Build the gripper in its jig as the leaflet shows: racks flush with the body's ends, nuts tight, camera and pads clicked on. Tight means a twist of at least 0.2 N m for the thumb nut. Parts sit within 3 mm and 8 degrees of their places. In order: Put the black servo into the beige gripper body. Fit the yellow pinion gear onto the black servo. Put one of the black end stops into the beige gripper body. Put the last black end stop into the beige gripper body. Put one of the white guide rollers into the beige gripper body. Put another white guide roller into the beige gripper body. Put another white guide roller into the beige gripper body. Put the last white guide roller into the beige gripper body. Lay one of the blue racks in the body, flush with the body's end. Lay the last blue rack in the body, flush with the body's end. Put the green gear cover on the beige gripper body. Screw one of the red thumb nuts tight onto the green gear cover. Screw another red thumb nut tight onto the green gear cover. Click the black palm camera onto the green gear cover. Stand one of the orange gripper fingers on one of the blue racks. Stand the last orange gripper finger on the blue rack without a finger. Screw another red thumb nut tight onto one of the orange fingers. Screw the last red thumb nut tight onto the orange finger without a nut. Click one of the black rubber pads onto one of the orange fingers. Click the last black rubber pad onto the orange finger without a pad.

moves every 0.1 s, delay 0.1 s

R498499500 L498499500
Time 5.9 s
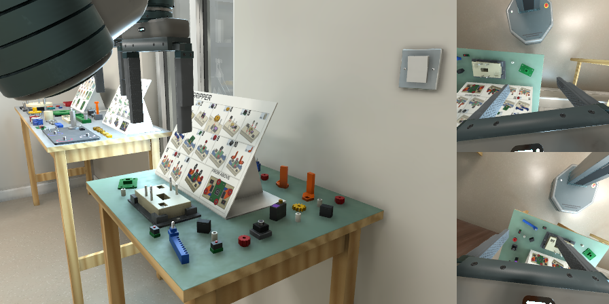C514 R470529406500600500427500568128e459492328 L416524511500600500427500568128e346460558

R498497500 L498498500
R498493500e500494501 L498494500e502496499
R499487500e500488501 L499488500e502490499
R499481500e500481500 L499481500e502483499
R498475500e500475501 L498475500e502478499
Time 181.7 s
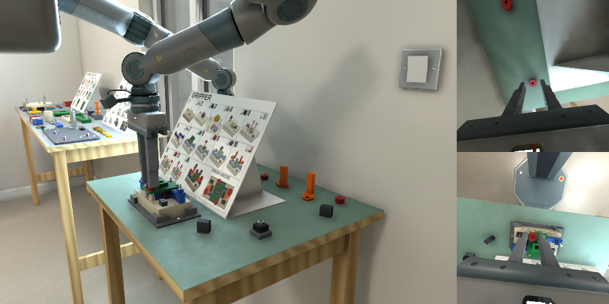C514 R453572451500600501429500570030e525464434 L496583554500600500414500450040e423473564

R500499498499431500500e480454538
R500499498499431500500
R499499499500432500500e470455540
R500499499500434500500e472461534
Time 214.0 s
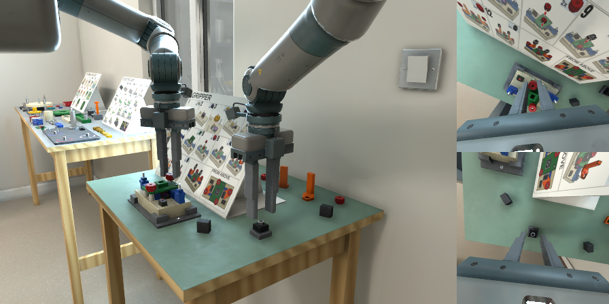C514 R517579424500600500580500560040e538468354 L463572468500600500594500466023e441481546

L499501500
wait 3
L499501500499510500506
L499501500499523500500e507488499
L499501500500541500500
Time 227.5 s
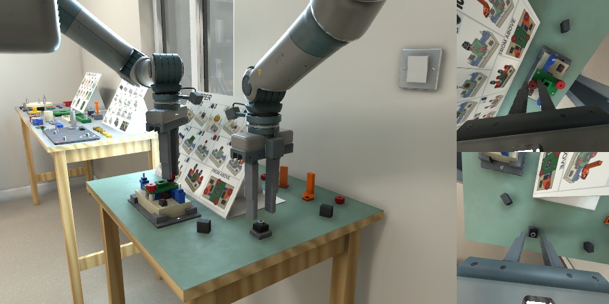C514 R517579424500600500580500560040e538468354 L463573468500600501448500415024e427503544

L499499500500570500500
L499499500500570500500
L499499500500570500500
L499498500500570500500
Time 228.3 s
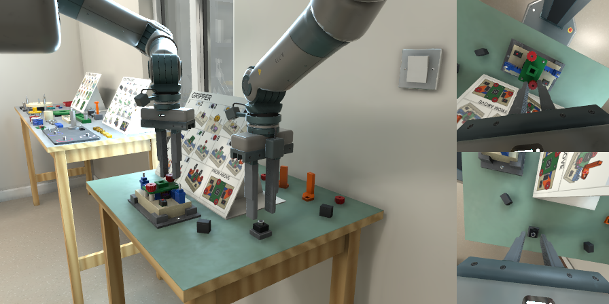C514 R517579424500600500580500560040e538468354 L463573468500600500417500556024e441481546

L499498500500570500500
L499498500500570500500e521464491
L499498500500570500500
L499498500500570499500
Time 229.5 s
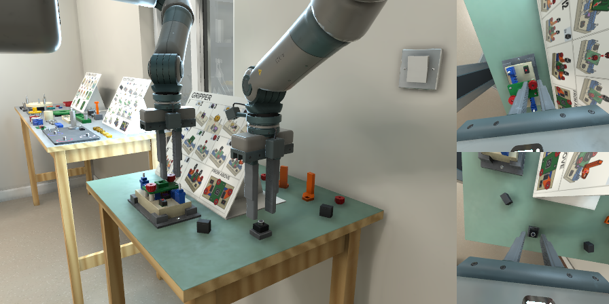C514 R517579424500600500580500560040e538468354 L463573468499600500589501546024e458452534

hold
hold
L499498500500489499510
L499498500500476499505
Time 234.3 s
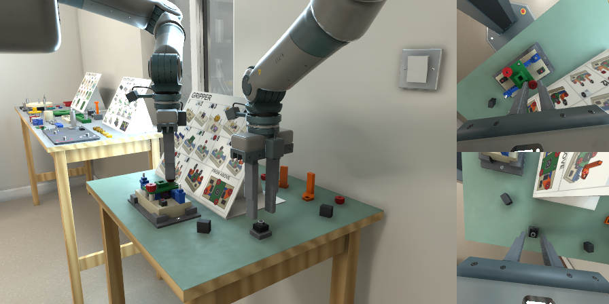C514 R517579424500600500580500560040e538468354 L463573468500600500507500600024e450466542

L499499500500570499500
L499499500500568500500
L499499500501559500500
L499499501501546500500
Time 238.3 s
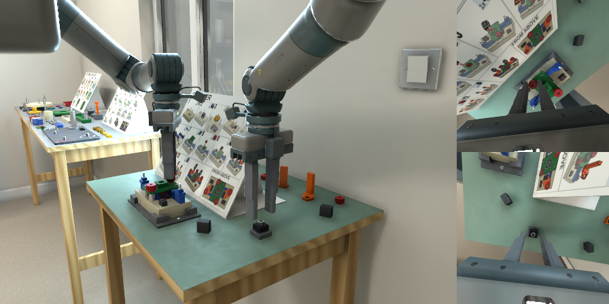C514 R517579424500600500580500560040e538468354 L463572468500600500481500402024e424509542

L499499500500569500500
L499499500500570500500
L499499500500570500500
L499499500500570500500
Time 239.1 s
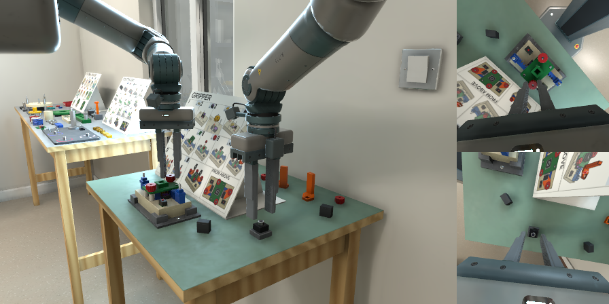C514 R517579424500600500580500560040e538468354 L463573468500600500403500523024e438486546

L499498501500570500500
L499498501500570500500
L499498501500570500500
L499498500500570500500e521464491
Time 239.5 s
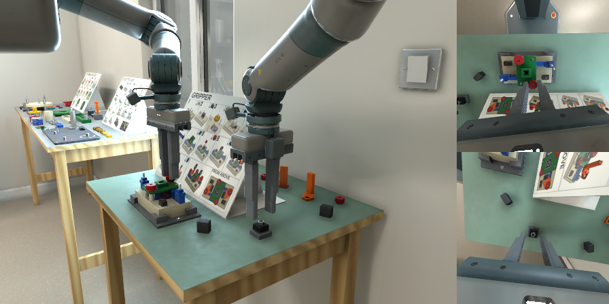C514 R517579424500600500580500560040e538468354 L463573468500600500449500586024e445475545

L499498500500570500500
L499498500500570499500
L499498500500570499500
L499498500500570499500e520465482
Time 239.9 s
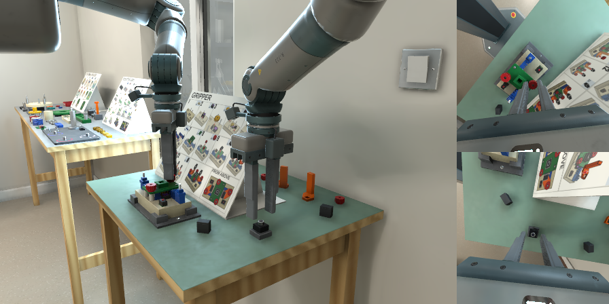C514 R517579424500600500580500560040e538468354 L463573468500600499527501596024e452464541

L499498500500568500500
L499498500500559500500
L499498500500546500500
L499498500500529499500
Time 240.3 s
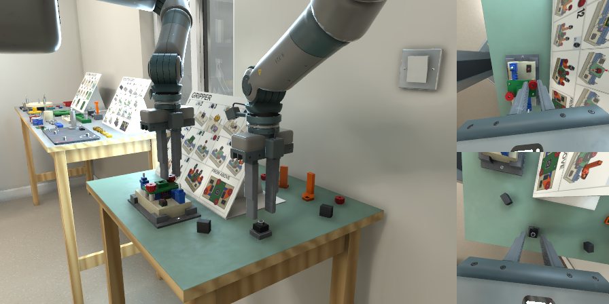C514 R517579424500600500580500560040e538468354 L463573468499600499583501556024e457453535

hold
hold
hold
hold
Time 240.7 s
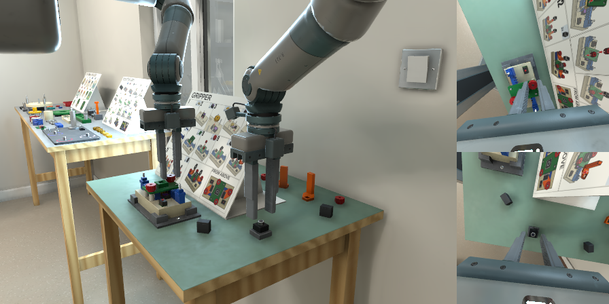C514 R517579424500600500580500560040e538468354 L463573468500600499589500545024e458452534

L499498500500489500506
L499498500500475500500
L498499501500457500500e489519513
L498500501500444500500
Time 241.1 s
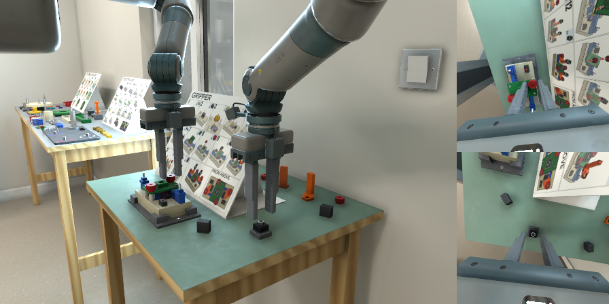C514 R517579424500600500580500560040e538468354 L463572467500600499577500564030e456455536

L498500501500435500500
L498500500500432500500
L498500500500430500500
L499500500500430500500
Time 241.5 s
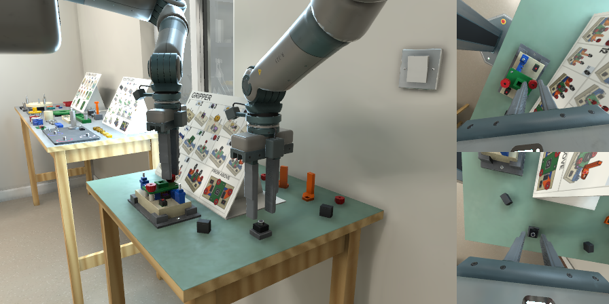C514 R517579424500600500580500560040e538468354 L463572468500600499511501599030e450466542

L499499501500430500500e481532510
L499499501501430500500
L499499501501430500500
L498500500500430500500
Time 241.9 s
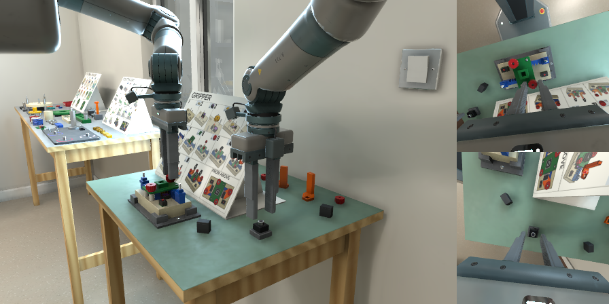C514 R517579424500600500580500560040e538468354 L463572468500600500436500577030e444477545

L498500500500430499500
L498500501500430499500
L499500500500430499500
L499500501500430500500
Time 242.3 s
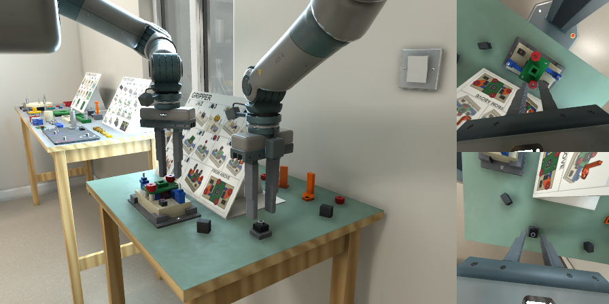C514 R517579424500600500580500560040e538468354 L463572468500600500400500506030e437489547

L499499500500430500500e480531497
L498499500501430500500
L498499500501430500500
L498500500501430499500
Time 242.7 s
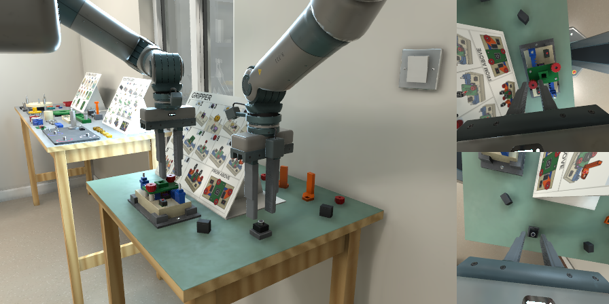C514 R517579424500600500580500560040e538468354 L463572468499600500426499432030e430499545

L499500500501430499500
L499500500500432499500
L499500501500441500500
L498500501500454500500
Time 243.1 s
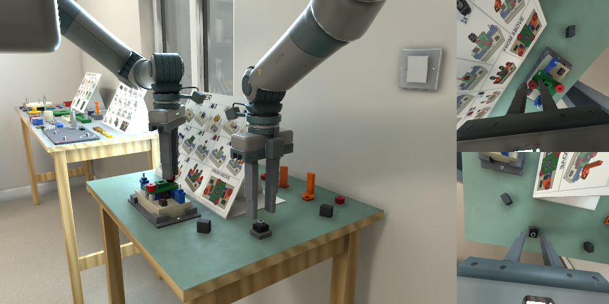C514 R517579424500600500580500560040e538468354 L463572468499600500495500400030e422511542

L498499501501472500500
L499499500501490499491
L499499500500518499500
L499499500500543499500
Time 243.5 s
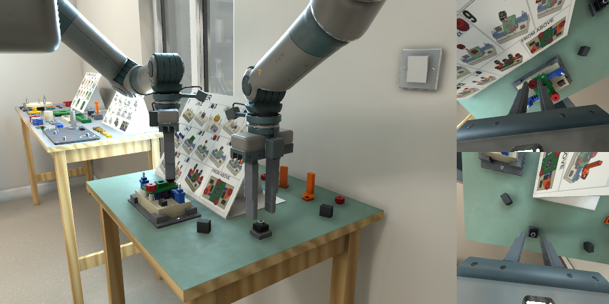C514 R517579424500600500580500560040e538468354 L463572468500600500513500401024e420513540

L499499500500560500500
L499499500500567500500e525464513
L499499500500569500500
L499499500500570500500
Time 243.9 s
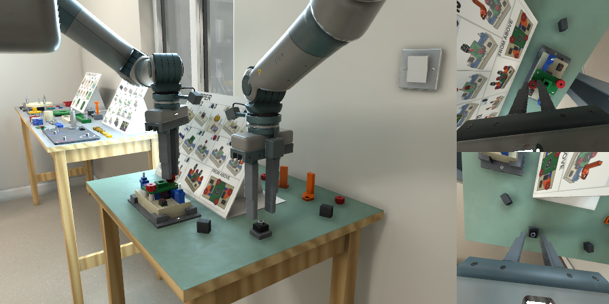C514 R517579424500600500580500560040e538468354 L463572468500600500445500417024e428503544

L499499501500570500500
L499499501500566500500
L499499501500547500500
L499499501500526500510
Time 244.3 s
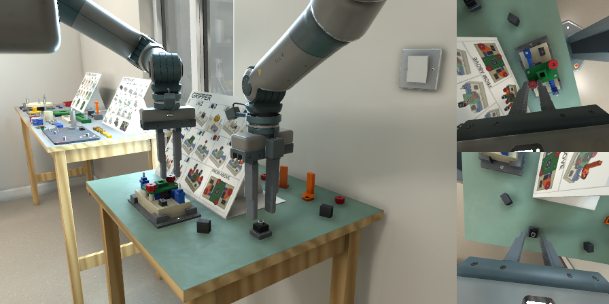C514 R517579424500600500580500560040e538468354 L463572468500600500403500476024e434493546

L499501501500509500506
L499503500
L498503500
L498502500500503499482
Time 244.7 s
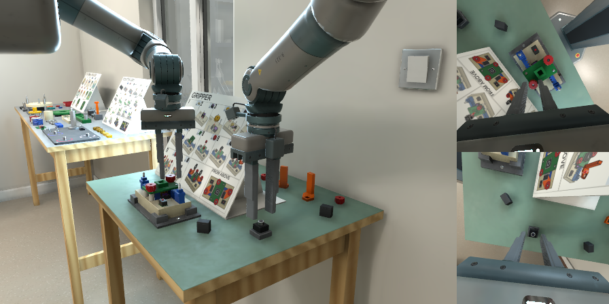C514 R517579424500600500580500560040e538468354 L463573468500600500401500484030e435492546

L498500500500515499500
L499500500500529500500
L499500500500539500500
L499500500500543500500e515476499
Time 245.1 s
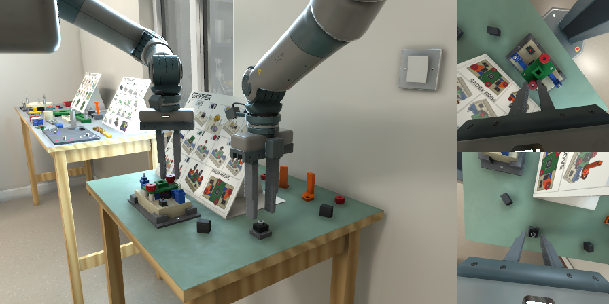C514 R517579424500600500580500560040e538468354 L463573468500600500400500509023e437489546

L499500500500545500500
L499500500500543500500
L499500500500531500500
hold
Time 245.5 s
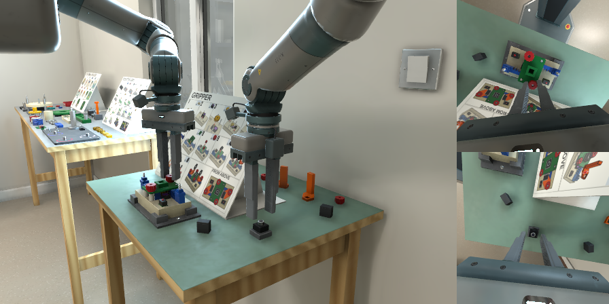C514 R517579424500600500580500560040e538468354 L463573468500600500416500554023e441481546

hold
hold
hold
L499500500500511499500
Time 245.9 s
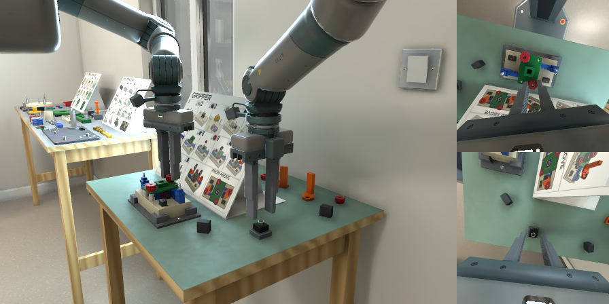C514 R517579424500600500580500560040e538468354 L463573468500600500418500558023e442481546

L499500500500519499500
L499500500500518500500
L499500500500511500500
hold
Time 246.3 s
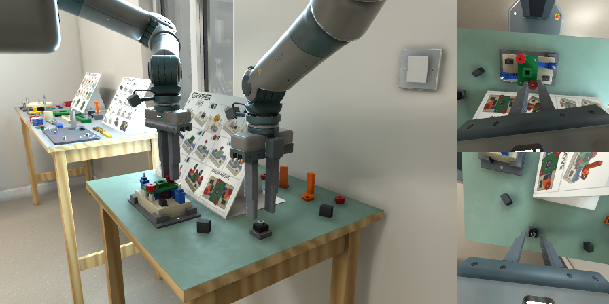C514 R517579424500600500580500560040e538468354 L463573468500600500429500570023e443479545

hold
hold
L499500500500501500510
hold
hold
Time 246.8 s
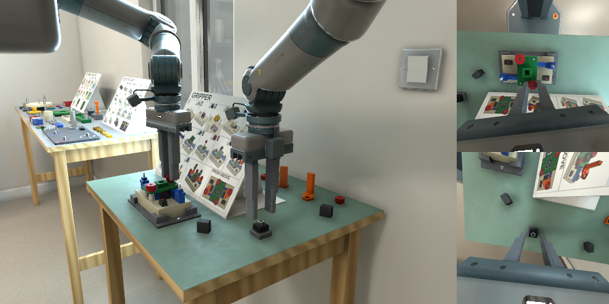C514 R517579424500600500580500560040e538468354 L463573468500600500430500571033e443478545

hold
L498499501
R499501501500501499500
R499504501500502499500
R498509501500503499500 L499496500
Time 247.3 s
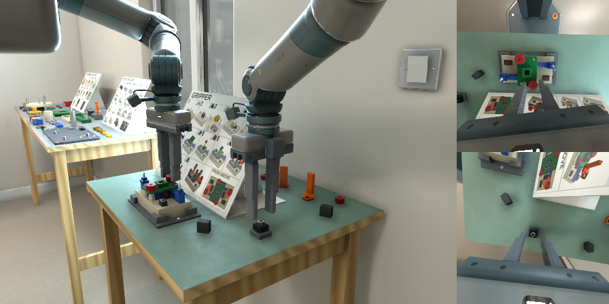C514 R517579424500600500580500560040e538469354 L463574468500600500430500572033e443478545

R498513501500503500500 L499493500
R498516500500502500500e500507507 L500486500500499499500
R498516500e499509507 L502481501500497500493
R499513500e499508506 L509473504500492500500
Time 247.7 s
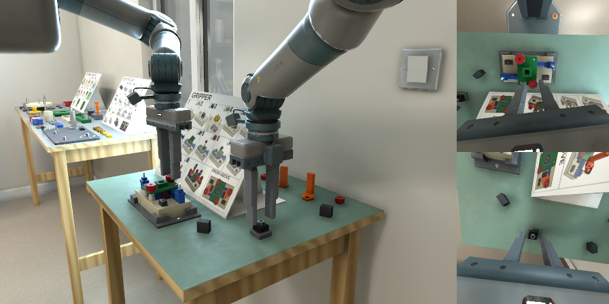C514 R517584424500600500582500557040e538471356 L463571468500600500430500571033e444476546

R499509501e499507504 L517466507500487500500
R499505501e500503503 L527457511500481500500
R499502500500500500471 L533451513500477500500
L538447514500474500500
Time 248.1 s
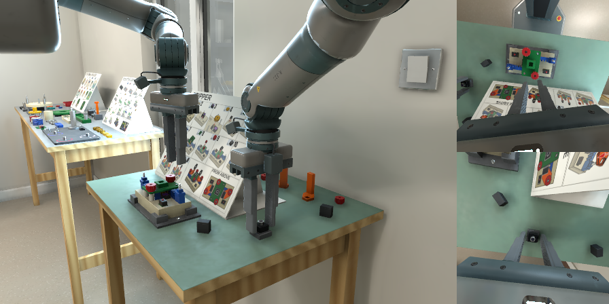C514 R517587424500600500582500557040e537473357 L470559470500600500420500559026e444468548

L539445515500473500500
L540444515500472500500
L540443515500472500500e505463501
R498496500 L540444515500472499500
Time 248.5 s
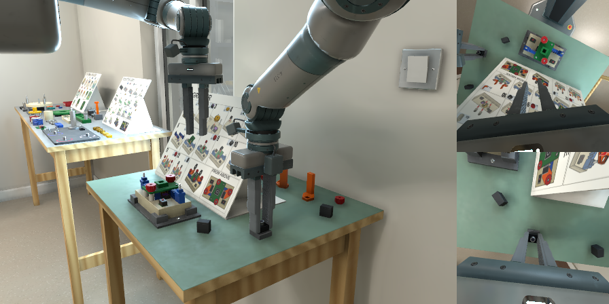C514 R517587424500600500582500557023e537473357 L483541475500600500405500532026e446457549

R497493501 L540445515500472499500
R494487503500497499500 L543450516500470499500
R488482507500492500500 L546457518500468500500
R476476514500483500500 L552470520500464500500
